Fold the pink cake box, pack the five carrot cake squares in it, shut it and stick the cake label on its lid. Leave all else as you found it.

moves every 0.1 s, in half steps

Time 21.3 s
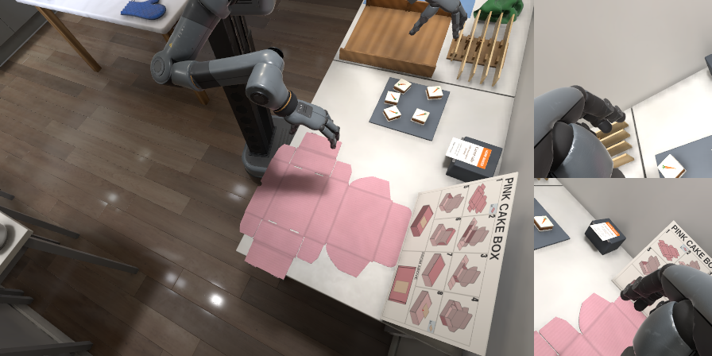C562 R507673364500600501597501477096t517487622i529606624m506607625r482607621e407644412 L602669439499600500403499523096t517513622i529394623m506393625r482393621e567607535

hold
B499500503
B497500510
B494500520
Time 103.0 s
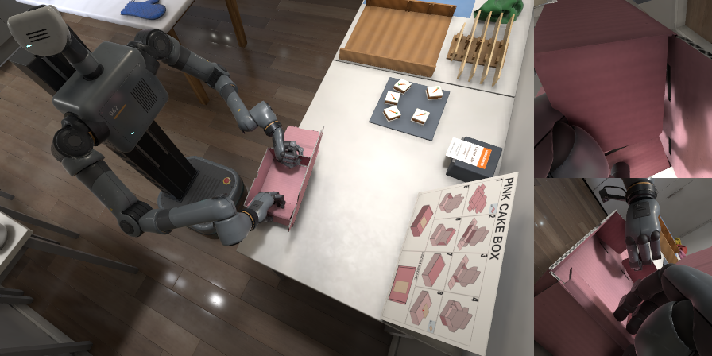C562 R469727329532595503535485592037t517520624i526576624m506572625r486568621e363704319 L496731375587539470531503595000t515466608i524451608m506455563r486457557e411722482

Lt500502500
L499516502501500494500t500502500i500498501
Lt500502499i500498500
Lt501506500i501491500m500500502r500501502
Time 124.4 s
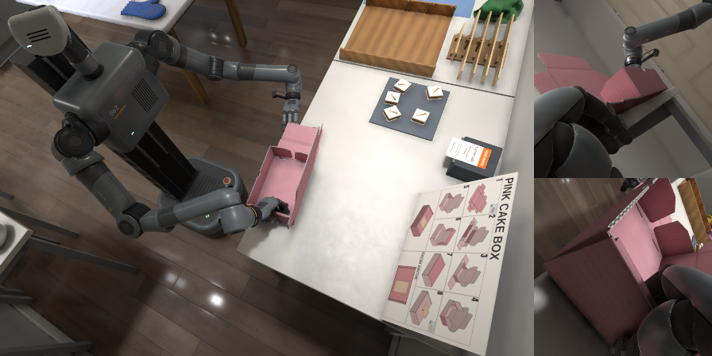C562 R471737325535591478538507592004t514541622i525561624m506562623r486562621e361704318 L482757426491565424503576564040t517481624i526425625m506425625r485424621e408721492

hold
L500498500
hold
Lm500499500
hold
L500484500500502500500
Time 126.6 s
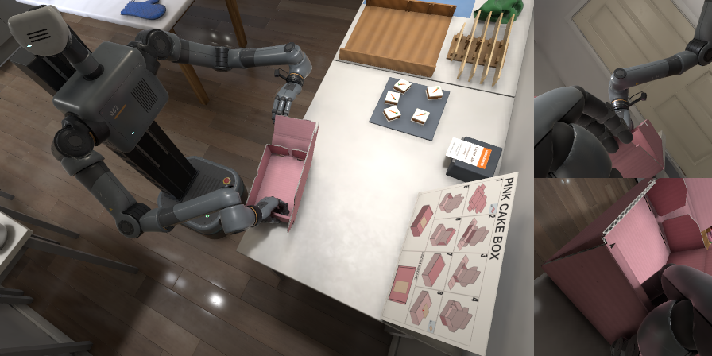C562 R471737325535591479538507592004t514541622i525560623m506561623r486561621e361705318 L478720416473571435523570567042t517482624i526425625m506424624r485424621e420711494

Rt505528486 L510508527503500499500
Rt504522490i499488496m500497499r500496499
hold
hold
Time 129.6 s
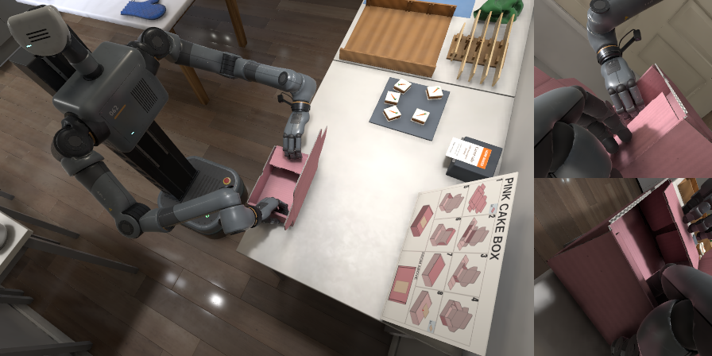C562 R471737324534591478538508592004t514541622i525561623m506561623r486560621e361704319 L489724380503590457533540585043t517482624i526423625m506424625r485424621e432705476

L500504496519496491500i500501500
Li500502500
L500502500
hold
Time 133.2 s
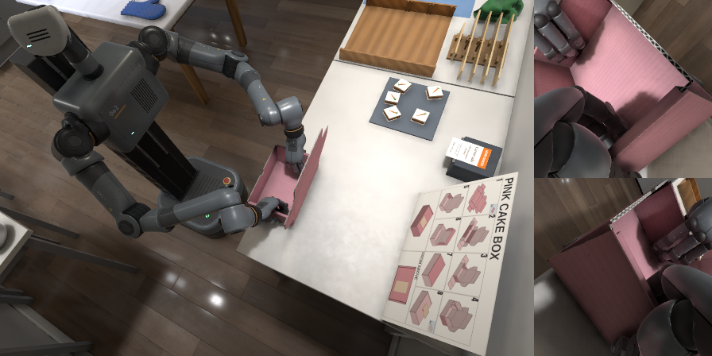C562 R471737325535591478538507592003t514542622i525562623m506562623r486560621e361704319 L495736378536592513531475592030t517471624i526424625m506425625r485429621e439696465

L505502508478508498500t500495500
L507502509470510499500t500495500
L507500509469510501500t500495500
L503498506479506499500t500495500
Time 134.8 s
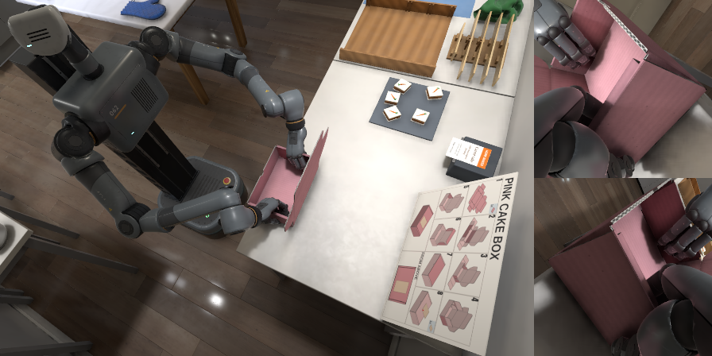C562 R471737324534591478538508592004t514541622i525561623m506561623r486560620e361704318 L497736379540591497535488593004t517455621i525435623m506433623r486433620e437699472

L494496490523488488500
L495498492514492492500
hold
hold
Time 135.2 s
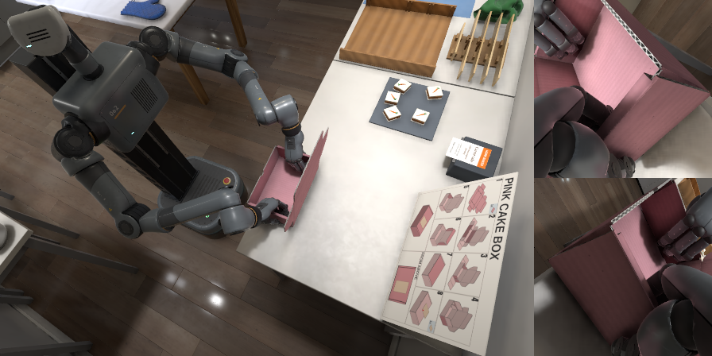C562 R471737324534591478538508592004t514541622i525562623m506561623r486560620e361704318 L497736379545589509528476593005t516456622i525435623m506434623r486434620e438698469

L498498496
hold
Li499512496
L498498496
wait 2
L498498499492504505500
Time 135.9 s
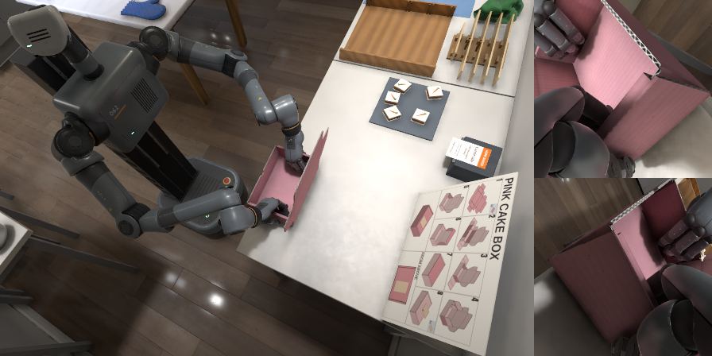C562 R471737324534591478538508592004t514541622i525561623m506561623r486560620e361704318 L497736379545589509529476593005t516456622i525435623m506434623r486434620e438698469

L498496499483508509500
L500496500478510510500
L500496500478510510500t506471485i499514496m500508498r500505499
L498498499484508507500r500505498
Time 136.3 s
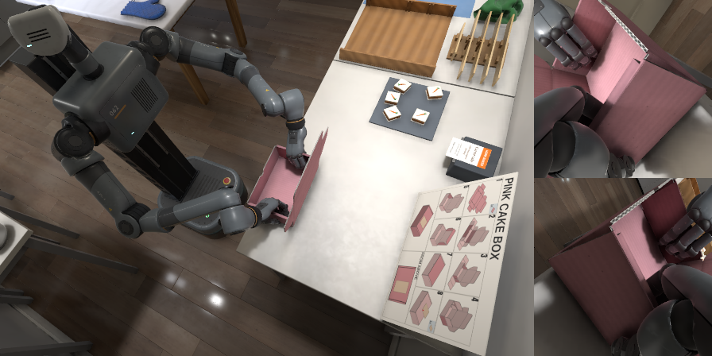C562 R471737324534591478538508592004t514541622i525561623m506561623r486560620e361704318 L497736379538592492537492593004t517455622i525435624m506434623r486433620e437700472

Lt506472485m500508497r500506498
hold
L496496495
hold
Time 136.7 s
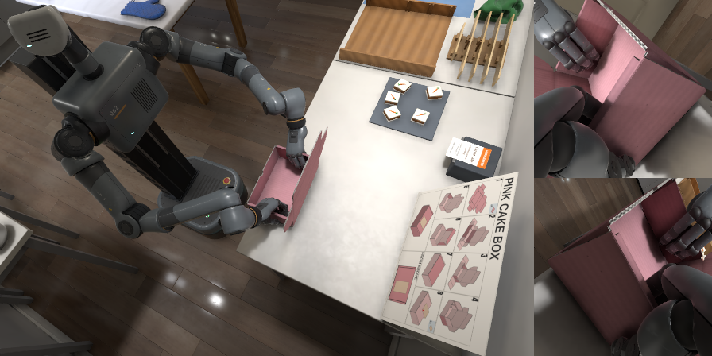C562 R471737324534591478538508592004t514541622i525561623m506561623r486560620e361704318 L497736379538592491538494592004t517455622i525435624m506434623r486434620e436700473

hold
L497498494
hold
L496498495498500499500
L499502495493500491500e496504514
L500506496489500480500
L500508496486502476500
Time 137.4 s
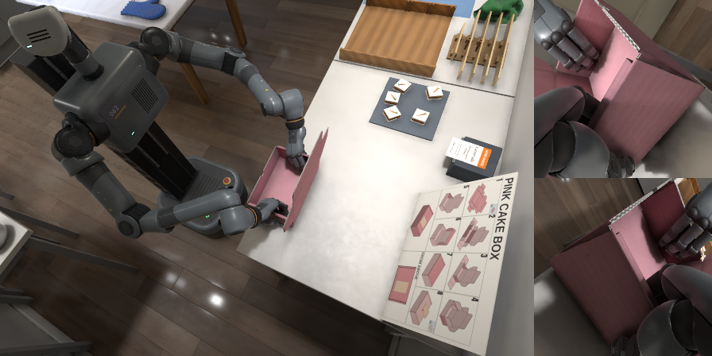C562 R471737324534591478539508592004t514541622i525561623m506561623r486560620e361705318 L497736379544589488537494593004t517455622i525435624m506434623r486434620e435701476

L500508496486502476500t506473485m500509496
Rt506530485i498480492 L501504494491502483500
hold
hold
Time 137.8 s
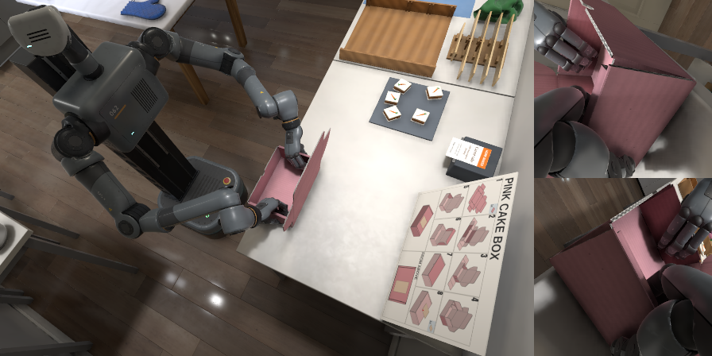C562 R471737324534591478539508592004t514541622i525562623m506561623r486559620e361705318 L498737378553583482538495592004t517455622i525436624m506434623r486434620e433704479

hold
L498504496492502493500
L498508496487504487500t505480490i500509497m500507497
L498512499486504485500t504486494i500505499m500505498r500504498
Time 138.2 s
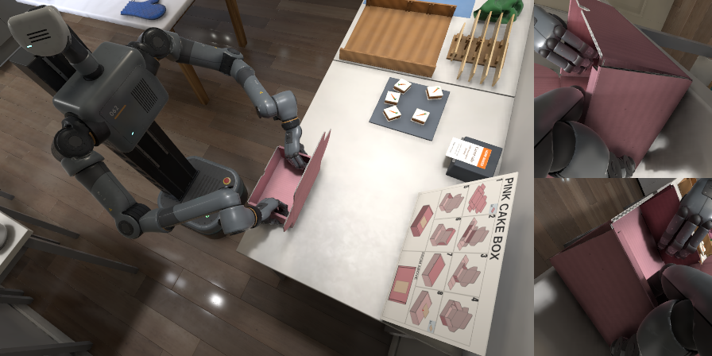C562 R471737324534591478539508592004t514541622i525561623m506561623r486559620e361705318 L498737378556580478539498592004t516456622i525436623m506434623r486434620e431705480

L498516499486504485500t503490496i501502499m500503498
L499526497489504484500t503491497i501500500m500502499r500502499
L498538499491502483500t502492497i501499500m500501499r500501500
L497540501494502487500t500490496i500501500m500499501r500499501
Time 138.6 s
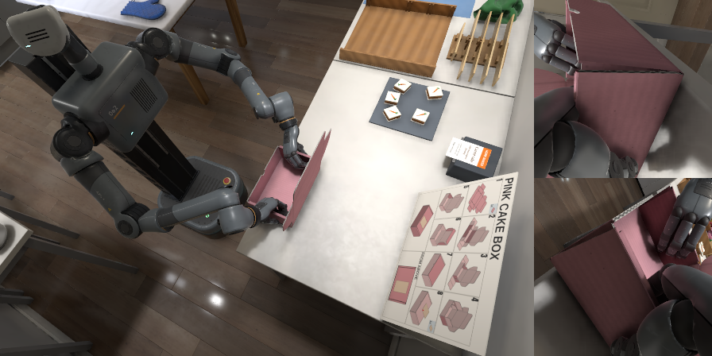C562 R471737324534591478539508592004t514541622i525561623m506561623r486559620e361704318 L499737377564571471541501591006t518458623i525435623m506435622r486435620e428708483

L497540501t500491496i500501500
Lt500491497m500499501
Lt501492497
Li500499500
Lm500499500
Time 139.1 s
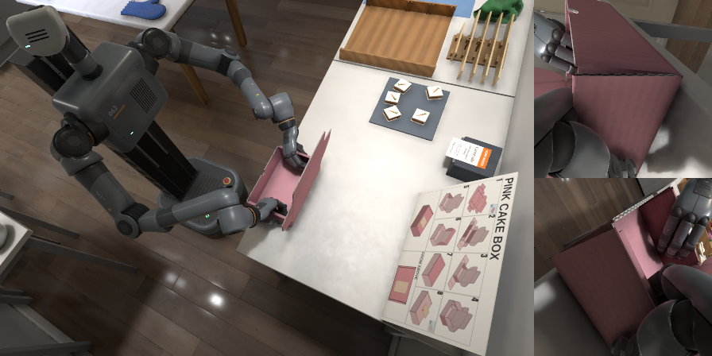C562 R470737324534591478539508592004t515541622i525561623m506561623r486559620e361705318 L498738377563572471540501592008t517459623i525436624m506434623r486434620e428708483

Rt505528486i499483492m500495498r500498500 L500534500495504492500t501491497i500501500
R501502503t504524489i499485494m500497499 L501518503497502498500t502485494i500504499m500502499r500501500
R495502504499502502500t503521491i499487495r500499500 L499500506498500503500
R479502516t503518493i499488496m500498499r500499500 L490496513497502501500t502485494i500504499m500502500
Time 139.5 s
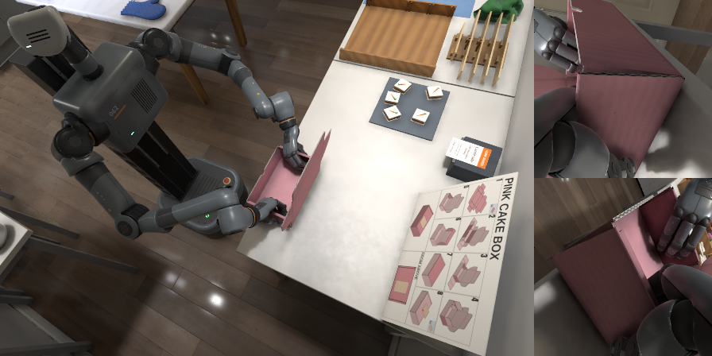C562 R470737324534591478539508592004t515541622i525562623m506561623r486559621e360705318 L498738378561575473539502592006t516457622i525436624m506434623r486433621e428708483

R466500526500502500500t502516494i499487495r500500499 L480496518r500502500
R471498522t502515494m500498499 L480496514i500505499r500503499
Rt502514494i499488495 Lt503487495m500503499
Rt502514495i499489496m500499500r500499500
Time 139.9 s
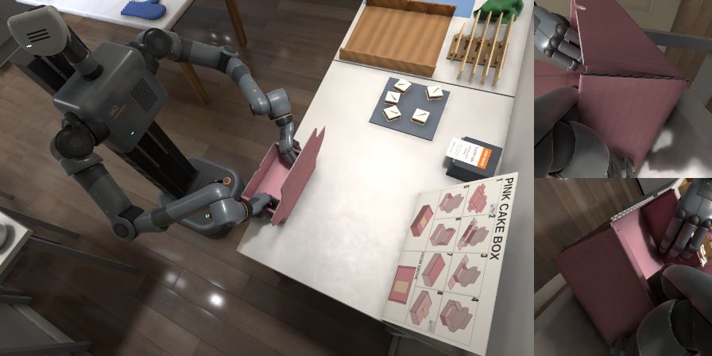C562 R465737328534591477541508591005t515540623i525562623m506561623r486559620e355708318 L495737381561573471540502591006t516457622i525436624m506433624r486432621e426708487

Rt501513495 Lt503486495
Lm500503499
B506500501
Rr500499500 B516500504
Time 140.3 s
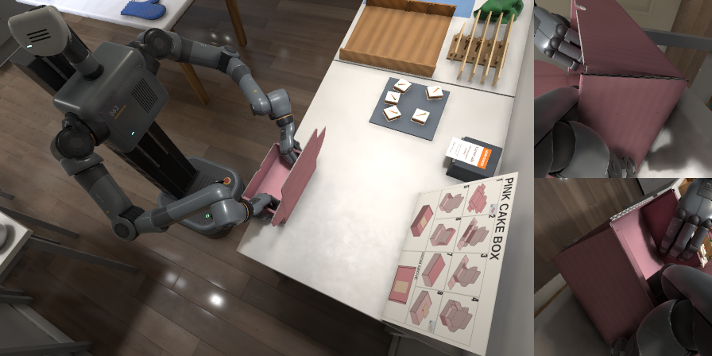C562 R465737328534591477540508591005t515540623i525562623m506561623r486559620e356708317 L496737380562573471541502591006t516457623i525436624m506434624r486432621e427708487

B528500507
Rt501513495 B539500509
B548501511
B555501513
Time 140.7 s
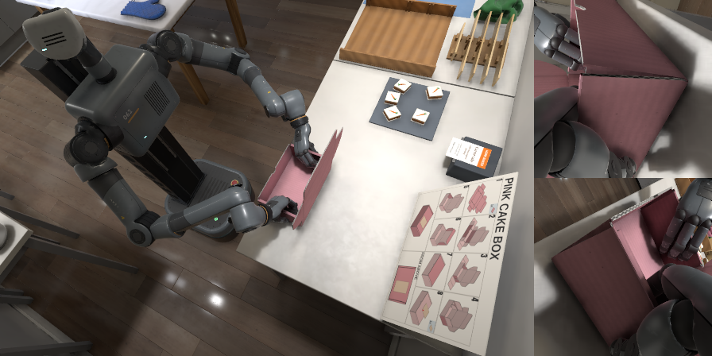C562 R483737324535591478538508592005t515540623i525562623m506561623r486559620e373708311 L511737377562573472538502592006t516457623i525436624m506434624r486432621e440708482

B560501514
B564501513
B566501515
B565501514
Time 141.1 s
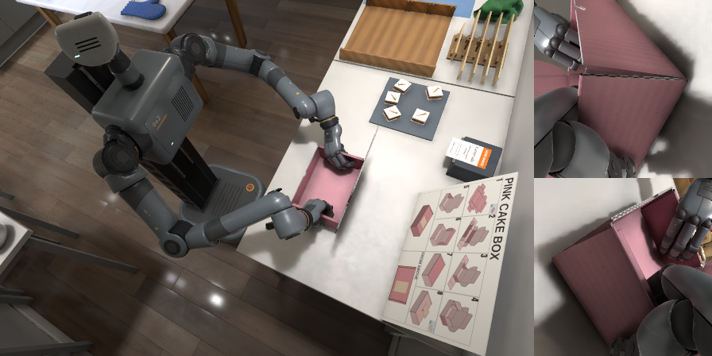C562 R512737319535591480534508594005t515540623i525562623m506561623r486559621e403708301 L538737374563573475534502594006t516457623i525436624m506434624r486432621e462708475

B562501514
B556501512
B549501511
B540500508
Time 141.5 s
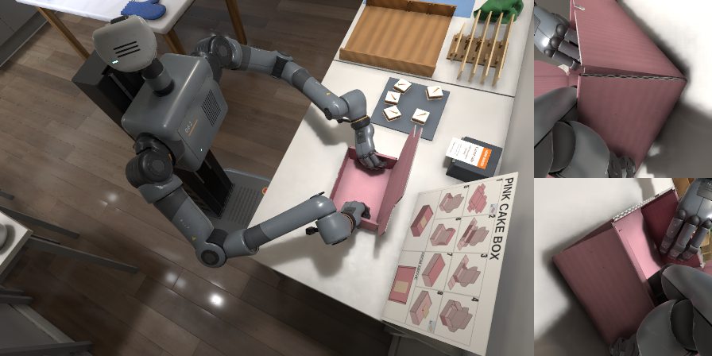C562 R539737316536591481530508595005t515540623i525562623m506561623r486559621e430708294 L563738372564574478530502595006t516457623i525436624m506434624r486432621e482708470

B530500505
B519500504
B508500503
hold
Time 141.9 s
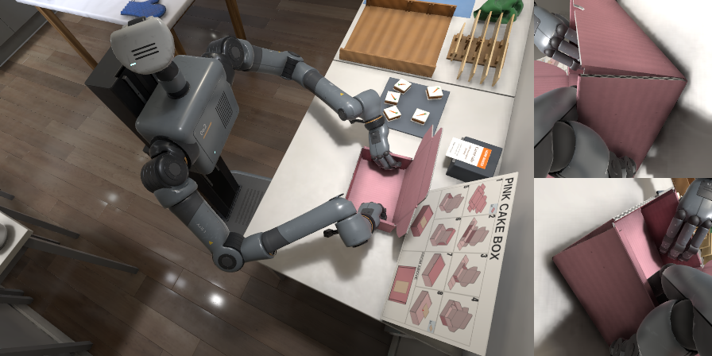C562 R548737315536592482529508595005t515540623i525562623m506561623r486559621e440708291 L572738370564574479529502596006t516457623i525436624m506434624r486432621e490708468

hold
hold
hold
Rt500509497i499492498 L500500500500500500500t502489496i500504499r500502500
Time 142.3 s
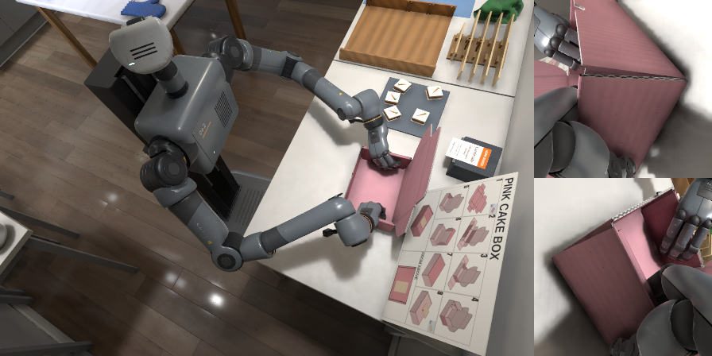C562 R548737315536591482529508595005t515540623i525562623m506561623r486559621e440708291 L571737371565573479529502596006t516457623i525436624m506434624r486432621e490708468

R500496500t500503499i500497499m500500499 L500496500t501496499i500501500m500501500r500501500
Rt500499500i500501500m500501500r500501500 L500494500t500501500i500499500m500499500r500499500
R500490500501502498500t500499500i500501500m500502500r500502500 L500490500499502502500t500501500i500499500m500498500
R501456503506506485500t500499500i500502500m500502501r500503500 L504460498499508509500t500502500i500498500m500498500r500498500
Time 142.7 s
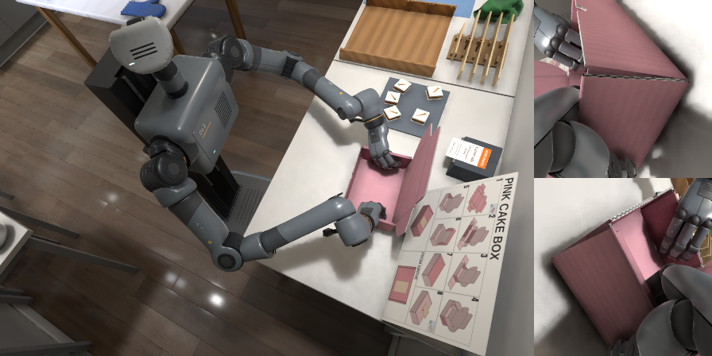C562 R548736315536591482529507595009t515538623i525564624m506562623r486559620e440708291 L571736371564574478530502595009t516459623i525435624m506433624r485431621e490707468

R499418502512510472500t500498500i500502500m500503501r500503500 L505424496497516517500t500502500i500497500m500497500r500497500
R487404495517514471500t500493500i501506500m500506500r499507500 L503406502496518523500t500507499i501494500m500494500r499494500
R475412483522518478500t501482500i501512501m500512501r499511500 L500410516494512526500t501521499i501488500m500489500r499489500
R456428465528522496500t502483500i501512501r499511500 L497426545492498533500t501521500i501490501m500490501
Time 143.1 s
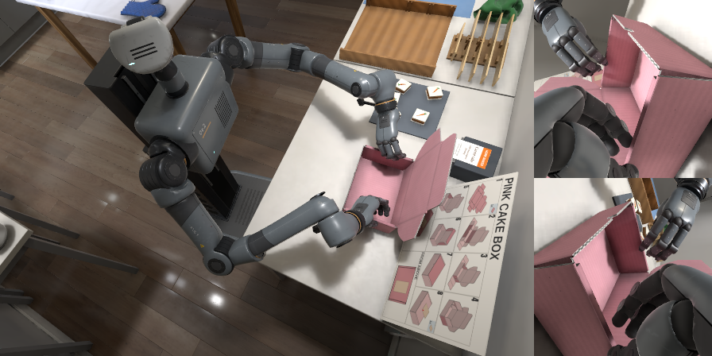C562 R546717314552585487539490591023t515530623i526570624m506569624r486567621e432711289 L571719371549582470539510592024t516468623i526428624m506426624r485425621e498698467

R439446450533524515500t502489500i501507500m500506500r499508500 L493448570492486537500t500514501i501494501m500495501r500496500
R429456444534526520500i500501500m500501500 L495458583491478539500i500500501m500500501r500501500
R428462441534526520500i500498500e456506488 L498466587493472540500i500503500m500503500r500503500
R428468437529528517500e452508490 L510480585497460537500m500504500r500504500
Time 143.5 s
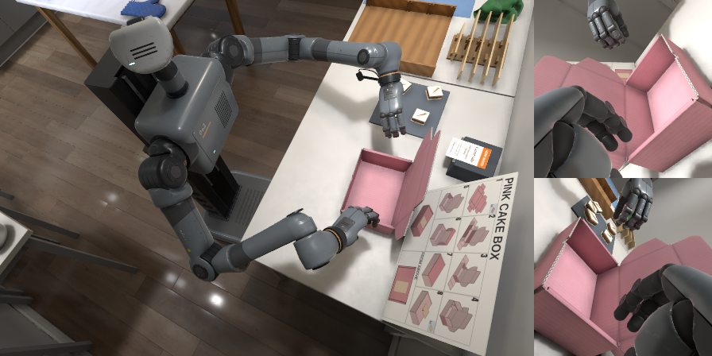C562 R531707303541591501558474577040t517519623i526576624m506575624r485575621e422712285 L569709388529591470520525595043t517482624i526423625m506422625r485422621e496694476

R430474433522528513500e447506492 L528496579500450535500
R432480427519528511500e444506493 L546510567503442530500i500501500m500502500r500502500
R434484424517528507500 L557518552507440523500
R436488423515530506500 L560522544511440520500
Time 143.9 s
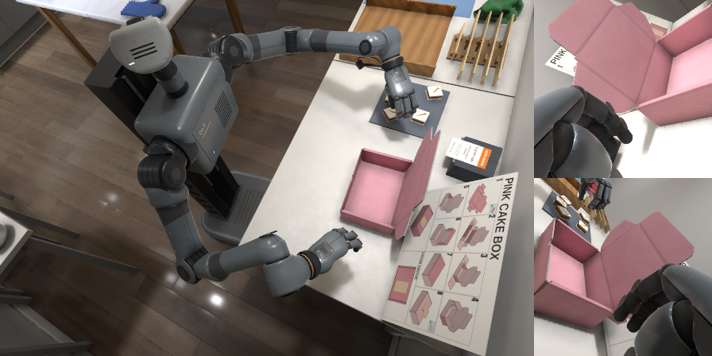C562 R516702288535593507574468559040t517519623i526575625m506575625r485575621e410713284 L578710403518597482474522594041t517482624i526425625m506425625r485424621e494691481

R435488425514530508500 L561524543511438520500
R433486428512530507500 L562526544511438520500
R432484430513528505500 L564528545509438519500
R439484434513526505500 L559524542510442518500
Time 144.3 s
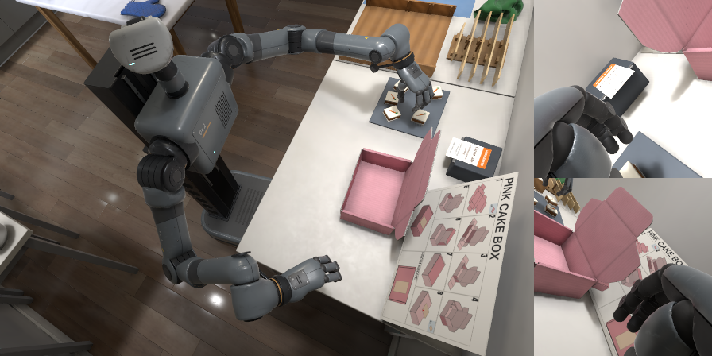C562 R501698272533594509586466537039t517519623i526575625m506575625r485575621e399714284 L591715413506600495432508573040t517482624i526425625m506425625r485425621e498688478

R451486441510522506500 L550520534510452515500
R470494464505514503500 L530512520507472509500
L510504506503490502500
R500498500
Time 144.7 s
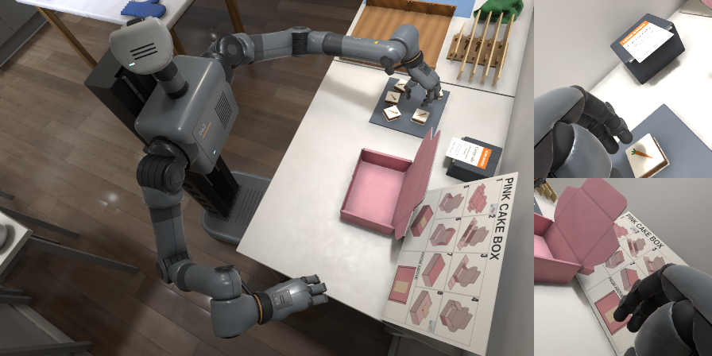C562 R494697264533594510590466526039t517519623i526575625m506575625r485575621e395714285 L598718417498600500417499555040t517482624i526425625m506425625r485425621e501687473

L500500500
hold
hold
hold
R497498501
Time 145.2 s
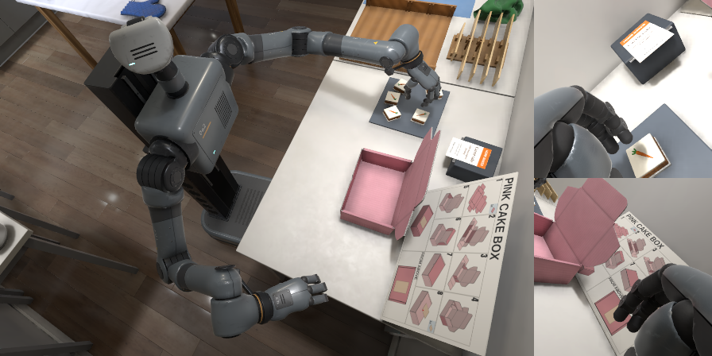C562 R495697264532594510590466526039t517519623i526575625m506575625r485575621e395713284 L598718417499600500417499555040t517482624i526425625m506425625r485425621e501687473

hold
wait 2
Lt500501500i500498500
Lt500507501i501491502m500495501r500506498
Lt500518501i502483502m500485502r502522487
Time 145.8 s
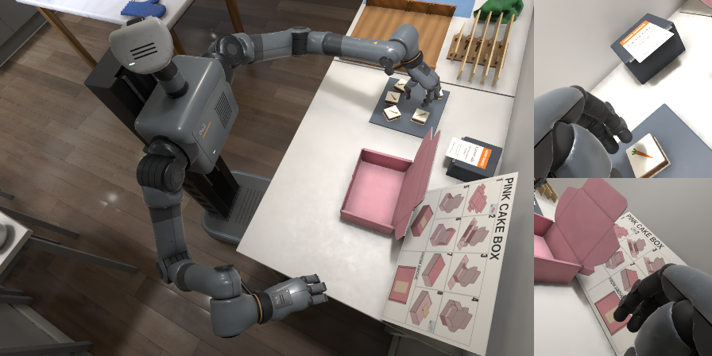C562 R494696264532594510590466526039t517519623i526575625m506575625r485575621e395713284 L598718417499600500417499555044t516483624i526422626m506424625r485426620e501687473

Lt500526499i502475499m500475501r502533468
Lt501524497i502479497m500474499r502527455
Li501487497r500512462
Lr500503482
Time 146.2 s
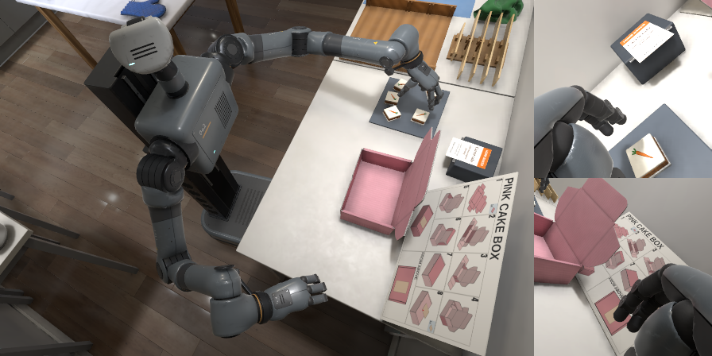C562 R494696264532594510590466526039t517519623i526575625m506575625r485575621e395713284 L598718417499600500417499555096t517511623i529396624m506395625r487460575e501687473

Lt500502499r500501494
Lr500500496
Rt500499500i500501500m500501500
Rt500492502i501509502m500505501r500495498 Lr500499498
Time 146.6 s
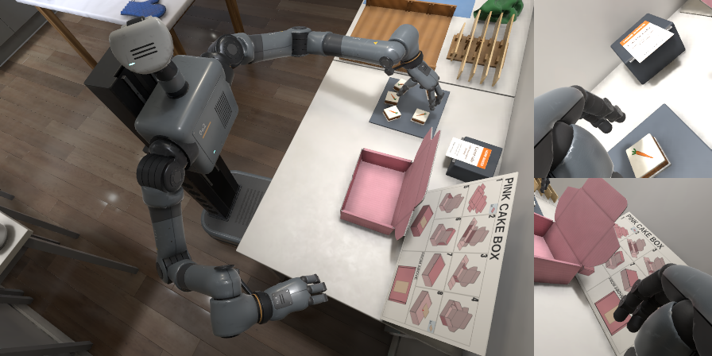C562 R494696264532594510590466526040t517519623i526575625m506575625r485575621e395713284 L598718417499600500417499555096t517513622i529394624m506393625r487460567e501687473

Rt500481502i502520502m500516502r502479488
Rt500474499i502523500m500525501r502468468
Rt500477497i502520497m500526499r502472455
Ri501512497r500488462
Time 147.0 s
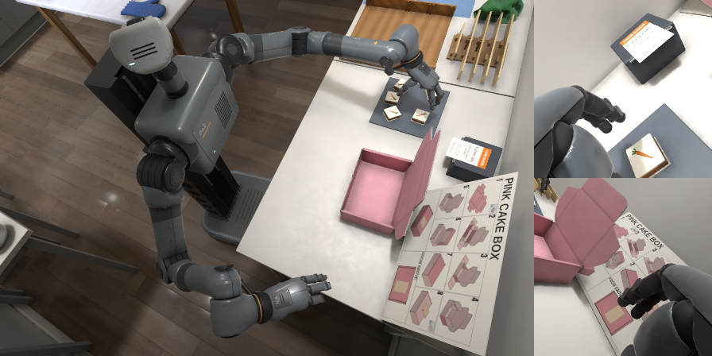C562 R494696264532594510590466526090t517494624i528600625m506599626r487542589e395713284 L598718417499600500417499555096t517513622i529394624m506393625r487460567e501687473

Rr500498479
hold
Rr500500497
hold
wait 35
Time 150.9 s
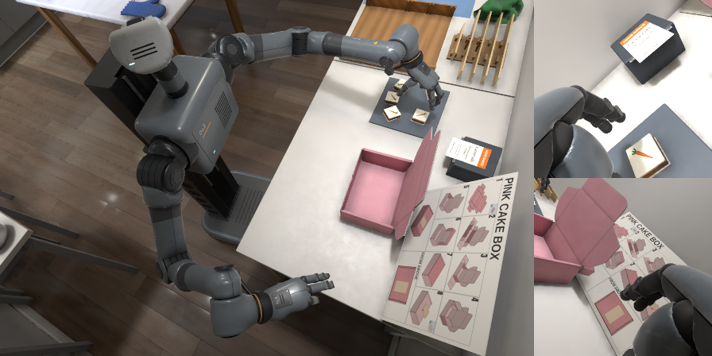C562 R494696264532594510590466526096t516487622i529606624m506607625r487540567e395713284 L598718417499600500417499555096t517513622i529394624m506393625r487460567e501687473

L522526487t500491502i499506501m500502500
L541554478500498500500t500485502i499511501m500508500
L539564477t500482502i499514501m500511500
L525560485t500487501i499512500m500511500
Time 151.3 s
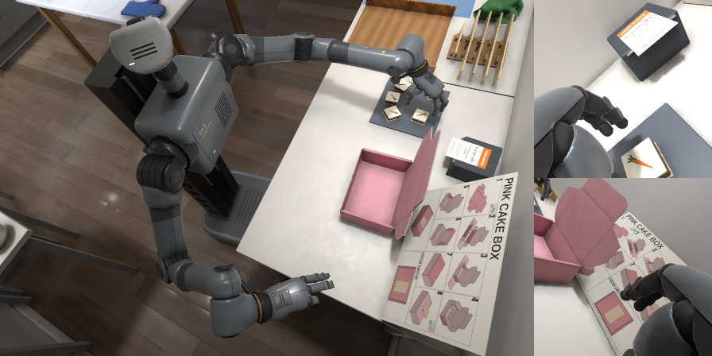C562 R494696264532594510590466526096t516487622i529606624m506607625r487540567e395713284 L604727414499600500416499555080t517499624i528405625m506400625r487460567e504688465

L511554493t500495500i499510500m500511500
R499498502 L504548498t500495500i500504500m500511500
L500532500i500499500m500499500
Lt500492500i501500500m500498500r500500499
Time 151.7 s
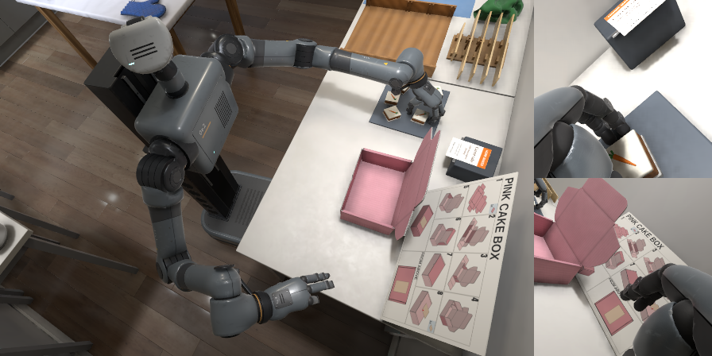C562 R494696264532594510590466526096t516487622i529606624m506607625r487540567e395713284 L606737413499600500416499555063t517491624i527413625m506412625r487460567e504691462

Lt499500500i500502500m500503500r500499500
Lt499500500i500501500m500503500r500499500
Lt500496499i500503500m500505499r500500498
Lt500501500i500502500r500501500
Lt500499500
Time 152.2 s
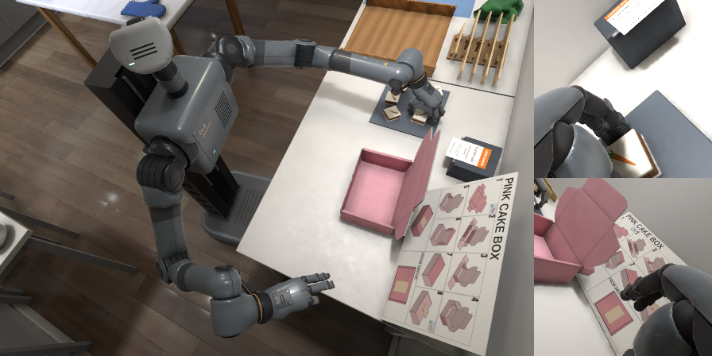C562 R495696264532594510590466526096t516487622i529606624m506607625r487540567e395713284 L606737413499600500416499555056t517488624i527416625m506414624r487460566e504691462

Lt500504500m500502500
Lt500496500i500504500m500504501
Lt500490500i499510500m500509501
Lt500489500i499512500m500512500
